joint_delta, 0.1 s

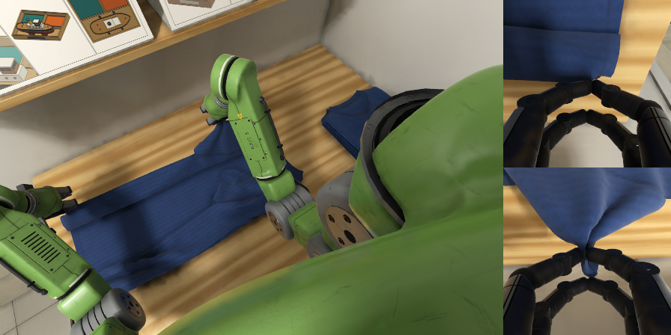R joints -2 -8 41 105 125 140 37, 533 -186 967, 49 0 -87, 0 100 0, 0, tips 18 -10 144, 18 6 143, -18 5 142, -18 -5 142. L joints 16 -1 27 100 140 129 30, 537 299 880, 39 0 -92, 1 100 0, 0, tips 18 9 145, 18 -2 142, -18 -5 143, -18 5 142. Torso joints 682. Base. Camera 88 -32 1509, 40 -24 -89, -51 -86 0

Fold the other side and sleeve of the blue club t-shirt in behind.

R500549476474523467524499t500523487i500468479m500471481r500529481 L495518494486505488511500t500475485i500527482m500530480r500470480 B500500500
